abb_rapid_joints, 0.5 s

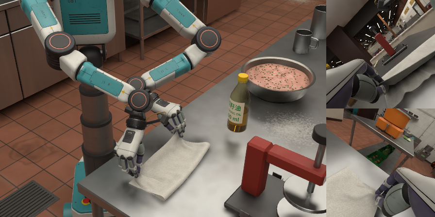R joints 67 -17 -96 40 34 -74 113, 603 154 31, 10 14 -98, 79 -61 0, 0, tips 16 46 119, 21 59 122, 4 57 122, -12 53 120, -28 56 107. L joints 37 51 -83 115 -15 -109 118, 428 307 35, 32 39 -86, -55 -66 -50, 0, tips 18 -50 121, 21 -63 123, 4 -50 124, -13 -50 120, -28 -53 107. Torso joints 505. Camera 1591 122 914, -83 10 -55, 11 99 1
T_ROB_R: MoveAbsJ [66.7,-16.8,-95.8,39.9,33.6,-73.7,112.9], vmax, fine, tool0;
T_ROB_R: g_MoveTo 0.0;
T_ROB_R: Set_thumb [16.1,45.8,118.6];
T_ROB_R: Set_index [21.0,58.5,121.9];
T_ROB_R: Set_middle [4.1,56.6,121.9];
T_ROB_R: Set_ring [-12.5,53.4,119.7];
T_ROB_R: Set_little [-27.5,55.5,107.3];
T_ROB_L: MoveAbsJ [36.8,50.9,-82.9,115.0,-15.0,-108.6,118.0], vmax, fine, tool0;
T_ROB_L: g_MoveTo 0.0;
T_ROB_L: Set_thumb [18.0,-50.0,120.5];
T_ROB_L: Set_index [20.6,-63.4,122.7];
T_ROB_L: Set_middle [3.7,-49.8,123.9];
T_ROB_L: Set_ring [-12.9,-50.4,119.7];
T_ROB_L: Set_little [-27.8,-53.3,106.9];
Set_torso [505.2];

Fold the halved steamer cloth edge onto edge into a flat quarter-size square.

T_ROB_R: MoveAbsJ [65.6,-20.7,-95.8,32.1,34.0,-72.2,110.0], vmax, fine, tool0;
T_ROB_R: Set_thumb [16.7,54.3,114.5];
T_ROB_R: Set_index [20.4,49.0,118.9];
T_ROB_R: Set_middle [4.3,54.5,121.0];
T_ROB_R: Set_ring [-12.5,53.4,119.8];
T_ROB_R: Set_little [-27.1,56.2,107.6];
T_ROB_L: MoveAbsJ [35.9,50.2,-83.4,113.4,-16.6,-108.2,119.1], vmax, fine, tool0;
T_ROB_L: Set_thumb [17.6,-64.1,113.2];
T_ROB_L: Set_index [20.2,-55.0,120.6];
T_ROB_L: Set_middle [4.5,-42.5,120.4];
T_ROB_L: Set_little [-27.7,-53.7,107.1];
